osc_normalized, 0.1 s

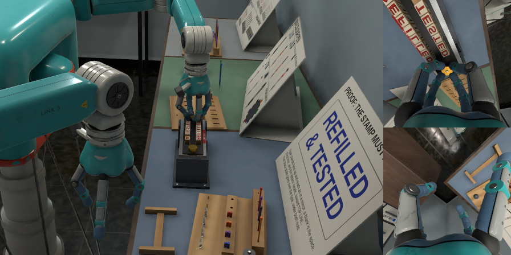R 343 -360 180, 0 0 -100, 100 8 0, 57, tips 0 -35 123, 96 0 109, 0 35 123, -95 0 110. L 451 121 105, 0 0 -100, -92 -39 0, 15, tips 0 14 122, 14 0 123, 0 -15 123, -15 0 122. Base. Camera 516 -965 678, -5 87 -49, 100 9 5

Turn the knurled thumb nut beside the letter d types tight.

[0.000, 0.000, 0.000, 0.000, 0.000, 0.000, 0.10, 0.000, 0.000, 0.000, 0.000, 0.000, 0.000, 0.000, 0.000, 0.000, 0.000, 0.000, 0.000, 0.000, 0.000, 0.000, 0.000, 0.000, 0.066, 0.99, 0.000, 0.000, 0.000, 0.000, 0.000, 0.000, 0.000, 0.000, 0.000, 0.000, 0.000, 0.000, 0.000, 0.000, 0.000]
